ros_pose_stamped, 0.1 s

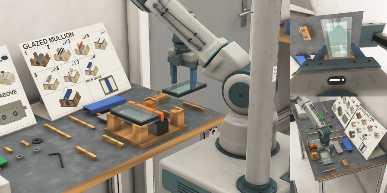R 510 -234 970, 0 0 -100, -100 -2 0, 80. Base. Camera -608 947 1558, 70 -62 -36, -67 -74 -3
pose: {position: {x: 0.5097, y: -0.2343, z: 0.9701}, orientation: {x: 0.714, y: -0.700, z: -0.001, w: 0.000}}
gripper: {position: 0.0796}
base: {forward: 0.0000, left: 0.0000, turn_left: 0.000}

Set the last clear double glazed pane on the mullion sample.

pose: {position: {x: 0.5095, y: -0.2276, z: 0.9710}, orientation: {x: 0.735, y: -0.678, z: -0.001, w: 0.000}}
gripper: {position: 0.0694}
